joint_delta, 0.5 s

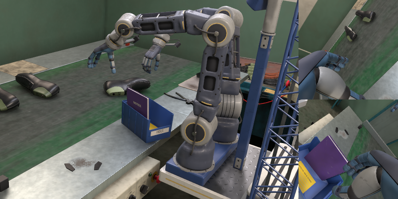R joints 60 17 52 104 21 68 -98, 597 -164 297, -2 -7 -100, 16 98 -8, 33, tips 12 17 105, 17 62 105, 4 62 105, -10 63 102. L joints 9 -8 -6 110 12 42 -22, 603 208 390, 0 0 -100, -100 0 0, 81, tips 13 10 103, 18 -89 104, 3 -89 105, -11 -90 102. Torso joints 430. Camera -235 1283 854, 46 -80 -39, -84 -53 9

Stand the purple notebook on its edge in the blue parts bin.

done
